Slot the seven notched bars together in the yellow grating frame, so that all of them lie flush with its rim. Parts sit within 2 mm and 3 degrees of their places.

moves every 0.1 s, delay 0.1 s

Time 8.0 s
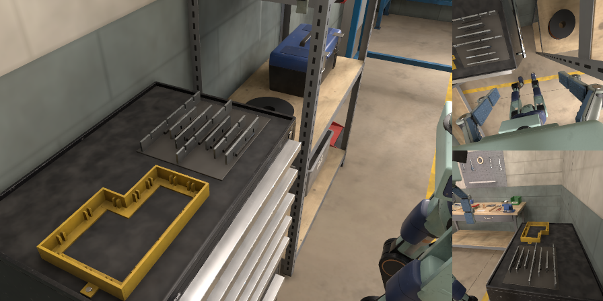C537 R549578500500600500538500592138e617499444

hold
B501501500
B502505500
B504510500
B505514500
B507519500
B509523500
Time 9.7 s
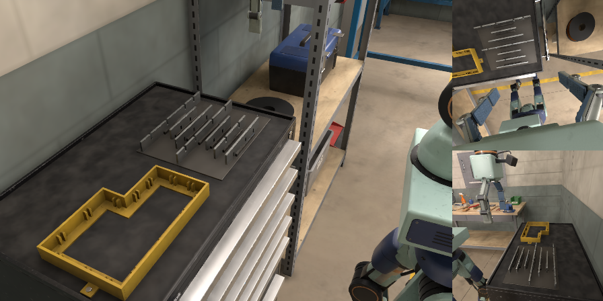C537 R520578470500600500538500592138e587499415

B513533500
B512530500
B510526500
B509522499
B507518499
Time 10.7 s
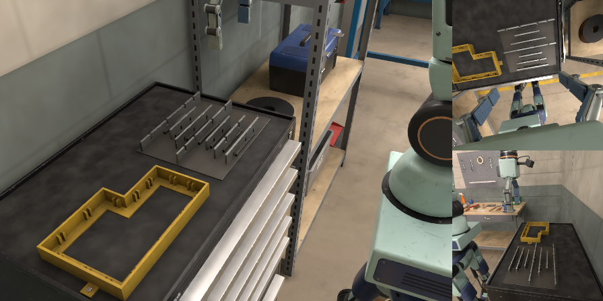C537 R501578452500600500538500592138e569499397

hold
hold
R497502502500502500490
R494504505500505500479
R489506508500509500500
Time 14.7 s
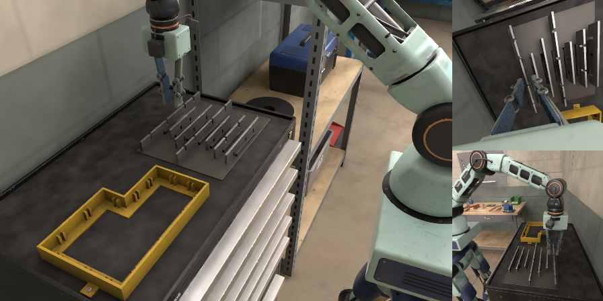C537 R464629478500600501589500453022e525531420

R497513501500499500500
R498514501
R498514501
R499514500
R500514500
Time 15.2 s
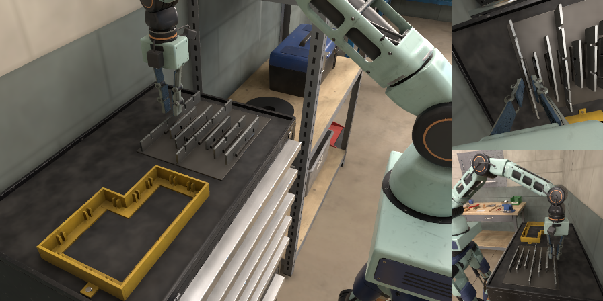C537 R463636478501600501589500454022e523535421

R500511501
R500508501
R500504500
hold
R500500500
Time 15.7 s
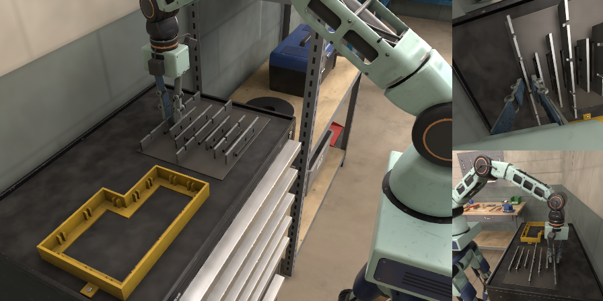C537 R463640478500600501589500454022e522536422

R500500500500500500478
hold
hold
hold
hold
hold
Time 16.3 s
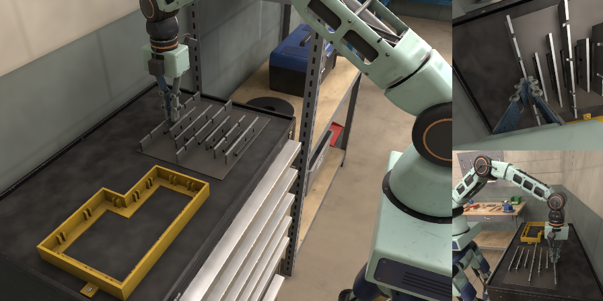C537 R463640478500600501589500454005e522536422

hold
hold
R500497500
R500494501
R499487501
R500482500
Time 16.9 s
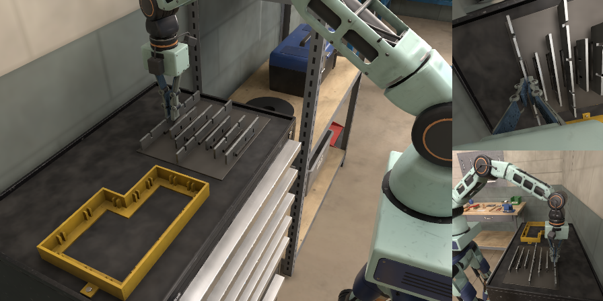C537 R463639479501600500589500454004e522536422

R499478497
R499477493
R498478485
R498481477
R497484469
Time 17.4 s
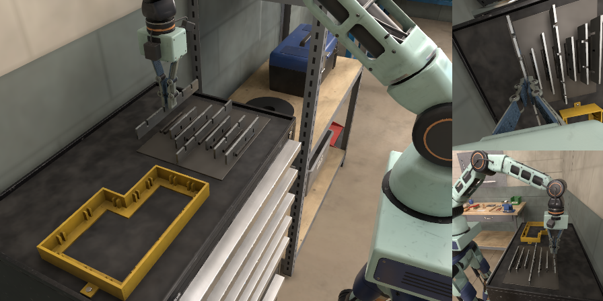C537 R462627473500600501589500454004e525529417

R497487464
R497490462
R497493462
R496496460
R496498460
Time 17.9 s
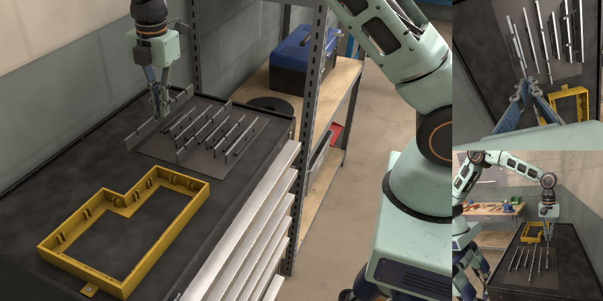C537 R460623452500600501589500454004e528521405

R495499460
R496499460499500500500
R496498461
R496498460
R496498460
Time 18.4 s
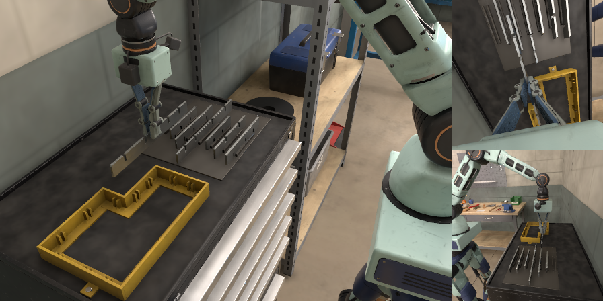C537 R458622433500600500589500454004e530517397

R496498460
R495498460
R496499461
R496501461
R496502462
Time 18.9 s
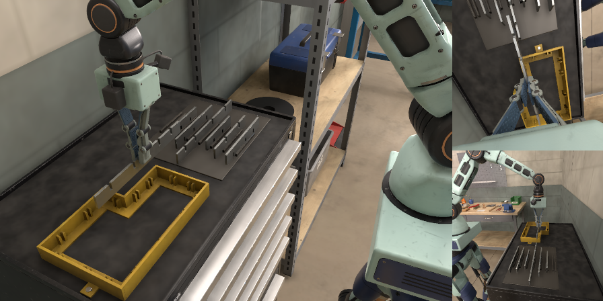C537 R455622409500600501589500454004e531514386

R497504464
R497505469
R497506474
R497508477
R499511483
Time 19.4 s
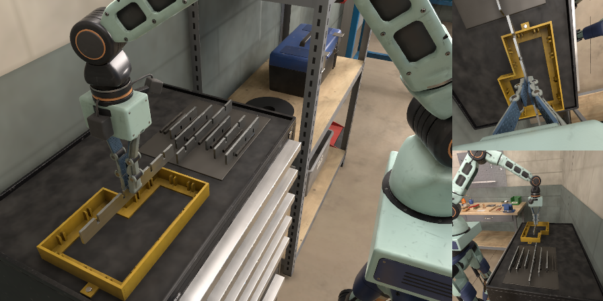C537 R454625394500600500589500454004e531515380

R500512489
R500510495
R500507498
R500504500
hold
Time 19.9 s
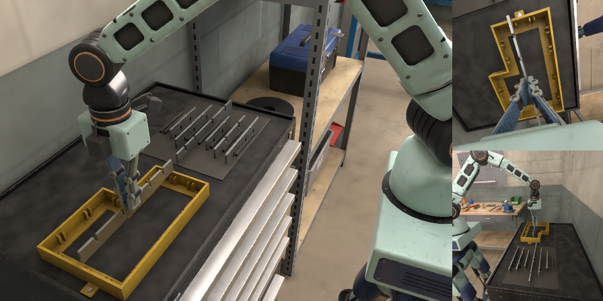C537 R453631390500600500589500454004e529517378

hold
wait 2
R501499499
R502501499
R501502499
R500503499
